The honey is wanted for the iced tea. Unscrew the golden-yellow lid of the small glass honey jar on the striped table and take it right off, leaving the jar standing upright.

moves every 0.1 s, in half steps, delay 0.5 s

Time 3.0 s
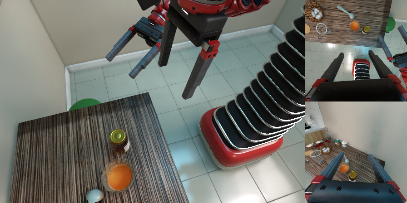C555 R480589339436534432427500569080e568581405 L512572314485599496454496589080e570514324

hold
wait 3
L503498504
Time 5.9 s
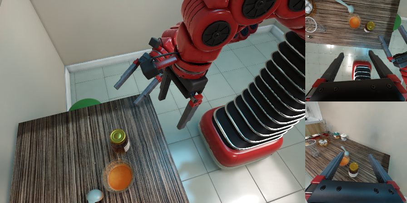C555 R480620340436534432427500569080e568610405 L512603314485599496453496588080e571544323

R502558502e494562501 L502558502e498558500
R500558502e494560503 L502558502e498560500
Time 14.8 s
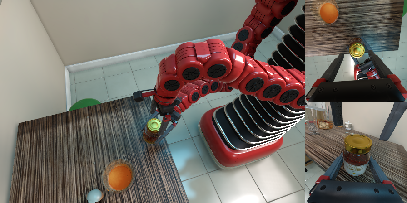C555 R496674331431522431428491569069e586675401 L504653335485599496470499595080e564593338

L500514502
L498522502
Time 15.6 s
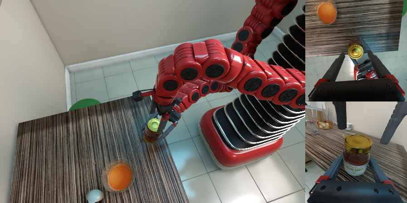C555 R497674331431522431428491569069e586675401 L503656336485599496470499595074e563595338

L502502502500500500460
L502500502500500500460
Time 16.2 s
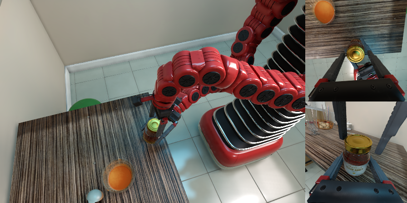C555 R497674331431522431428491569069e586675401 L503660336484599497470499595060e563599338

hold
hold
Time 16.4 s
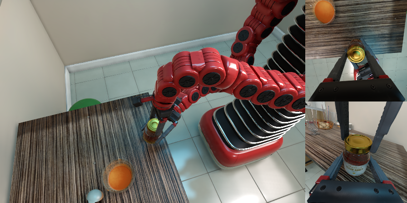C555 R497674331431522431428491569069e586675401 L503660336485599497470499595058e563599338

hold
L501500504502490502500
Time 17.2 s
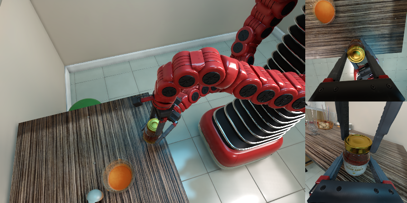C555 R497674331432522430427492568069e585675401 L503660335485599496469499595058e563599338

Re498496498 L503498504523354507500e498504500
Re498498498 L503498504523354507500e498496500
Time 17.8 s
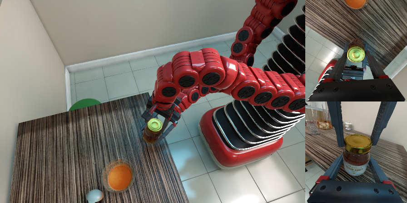C555 R497674331431522431428491569069e586675401 L503660336485599496407487533058e562600338

L503498504523352507500
L502498502523354505500e498502498
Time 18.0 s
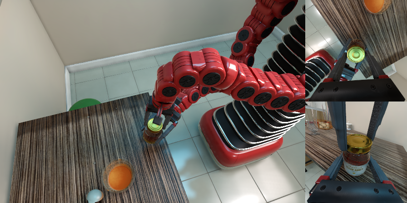C555 R497674331431521431428491569069e586675401 L503660336485599496401485504058e562600338

Re494500499 L502498502523354505500e494496499
L502498502523354505500
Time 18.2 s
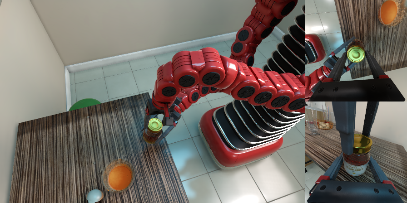C555 R497674331431521431428491569069e586675401 L503660336485599496408485465058e562600339

L503498504523354505500e496506501
Re496498501 L503496504523354505500e498494500
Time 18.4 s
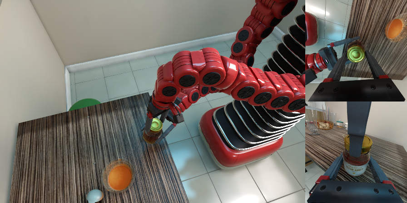C555 R497674331431521431428491569069e586675401 L503660336484599496436487424058e562600338

L503496504523354505500e498490500
Re498500498 L503498504523354505500
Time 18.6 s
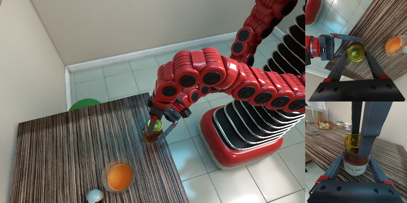C555 R497674331431521431428492569069e586675401 L503660336485599496470492405058e562600339

L502498502523354505500e496498501
L502496502523354505500e494490503
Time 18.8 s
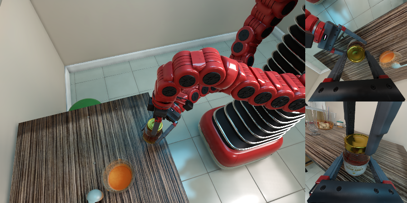C555 R497674331431522430428492569069e585675401 L503660336485599497500496400058e562600338

L503498504523354505500
L503496504523354505500e498498500
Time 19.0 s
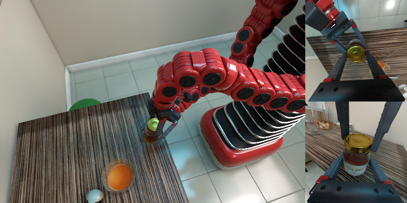C555 R496674331431522430428492569069e585676401 L503660336484599497547504412058e562600338

Re498498500 L503498504523352505500e496494501
L503496504523354505500
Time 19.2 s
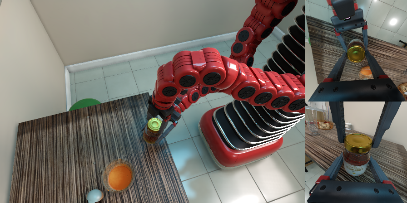C555 R497674331432522430428492569069e585676401 L503660336484599497577510437058e562600338

L505498503523354505500e493502505
Re500498498 L502496502523366505500e496490501
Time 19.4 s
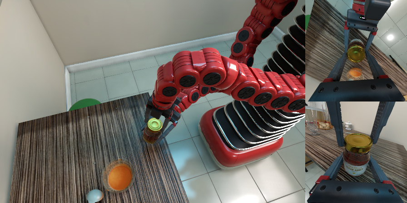C555 R497674331432522430428492569069e585676401 L503660336484599497595514472058e562600338

L503498504519386503500
L503494504512418502500
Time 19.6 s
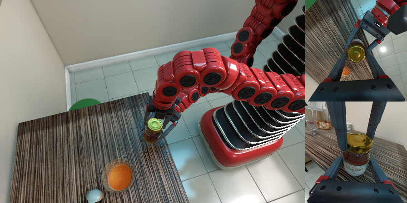C555 R496674331432522431428492569069e585675401 L503660336484599497598516511058e562600338

L505490503508452503500
L505486503
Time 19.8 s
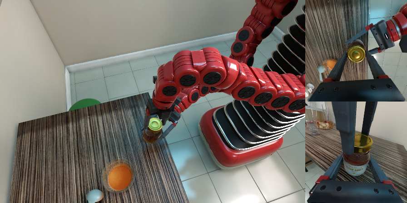C555 R497674331431522431428492569069e585675401 L503659336484599496586515549058e562600339

L505482503
L505480503500498500500e500480500
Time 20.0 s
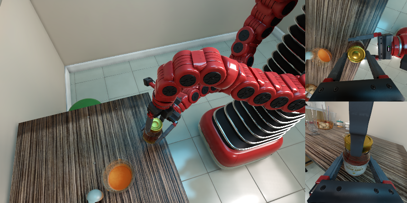C555 R496674331431522431428492569069e585675401 L503660336485599496568513572058e562600339

L504480501
L504482501
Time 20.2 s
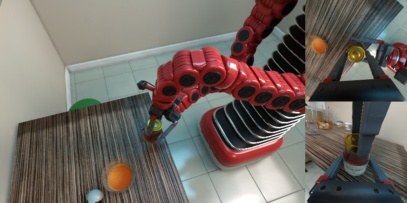C555 R496674331431522431428492569069e585675401 L503659336485599497543510590058e562600339

hold
L504492501
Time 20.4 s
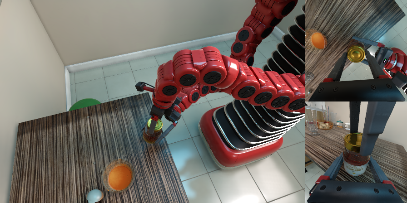C555 R496674331431522431428492569069e585675401 L503659336484599497538509592058e562600338

hold
hold
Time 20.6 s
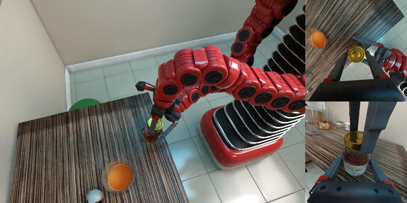C555 R496674331431522431428492569069e585675401 L503658336484599497538509592058e563599338

hold
L504494489
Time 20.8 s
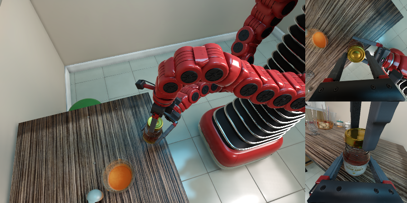C555 R497674331431522431428491569069e585675401 L503656336484599497538509592058e563597338

L506490475502498500500
L509488448502494502500
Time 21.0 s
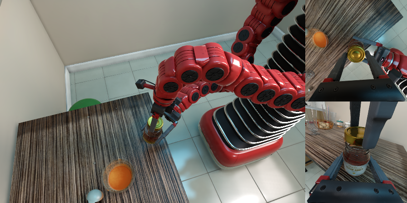C555 R497674331431522431428491569069e585675401 L503656336484599497538509592058e563597338

L511488426504490501500
R494496499 L514494403505488503500
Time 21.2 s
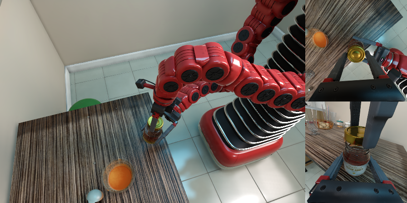C555 R497674331431522431428491569069e585675401 L503655336484599497538509592058e563597338

R485496496500500498500 L517506392507486503500
R467498493501500496500 L516536403507486505500
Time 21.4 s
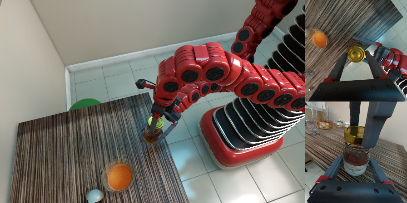C555 R497674331431522431428491569069e585675401 L504655335484599497538509592058e563597338

R452498489501500492500 L513568423507486505500
R437498485503500490500 L507596452507486505500e515574461
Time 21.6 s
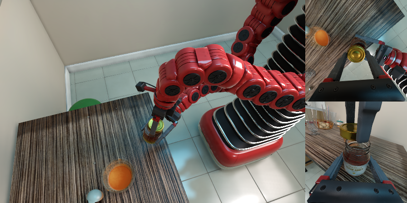C555 R497674331431522431428491569069e585675401 L504654330484599498535508593058e563596334

R429498484503500490500 L503612477507486503500e516560471
R425500485503500490500 L501614494507486503500
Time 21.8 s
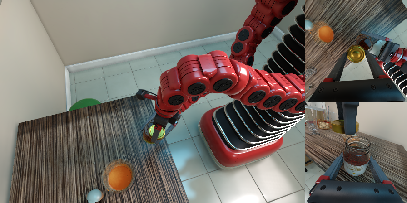C555 R496674331431522431428491569069e584675401 L505654321484599499532506595058e565597329

R421496485503500490500 L504606501505488503500e514554486
R423500483502500488500e398432507 L502584502505490505500
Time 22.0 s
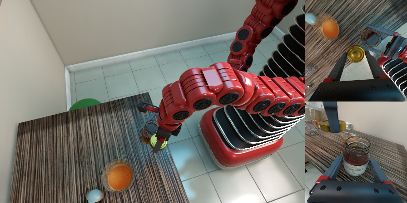C555 R492674329432523431428492569069e581673401 L506659314483598500528504596058e566600324

R425502485502500488500e398424507 L503560504503492506500
R430502488503500490500e404422506 L503540504
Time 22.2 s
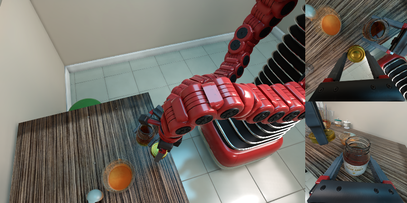C555 R488675328432525431428494569069e578672401 L507665311482598501526503597058e566603323

R438504491503500492500e412410505 L503524504
R453508499e432424502 L503514504
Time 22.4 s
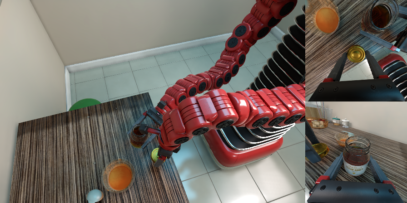C555 R480675326433528431428496569069e567666401 L506677311482598503521501598058e568610321

R472514504e456448500 L503514504
R485514506
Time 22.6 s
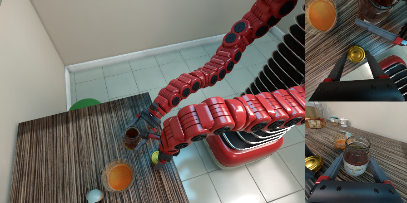C555 R476675324434530431427497569069e563663401 L506681311481598503519500598058e568612320

L505512503
hold
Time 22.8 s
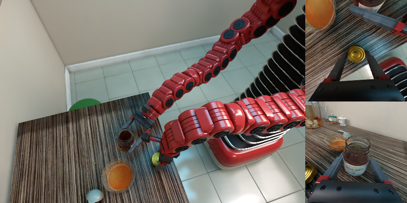C555 R469676322435532431427499569069e552654401 L506685311480598503518500598058e569616320

hold
R505496503
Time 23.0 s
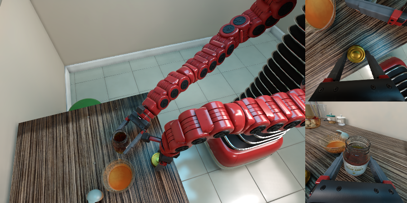C555 R466677322435533431427499568069e549651402 L506685311479598503518501598058e569616320

hold
hold
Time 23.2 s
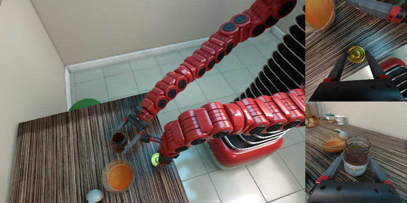C555 R464679322435534432427500569069e547648402 L506686311479598503518501598058e569616320

R505496503500500500500
hold
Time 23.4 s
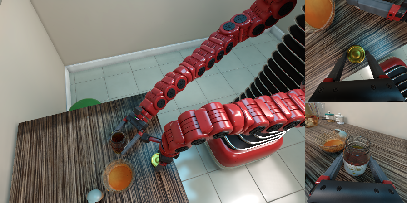C555 R464679322435534432427500569069e546647402 L506686311479598503518501598058e569617320

hold
L502498502500500500500
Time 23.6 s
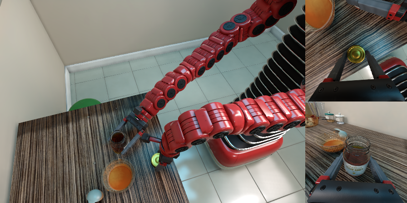C555 R464679322435534432427500569069e546647402 L506686311479598503518501598058e569617320

hold
hold
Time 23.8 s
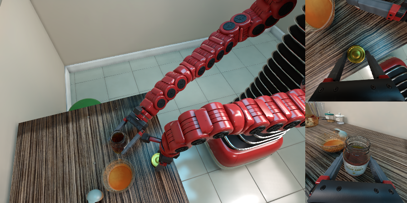C555 R464679322435534432427500569069e546647402 L506686311479598503518501598058e569617320

hold
R505494503500500500500
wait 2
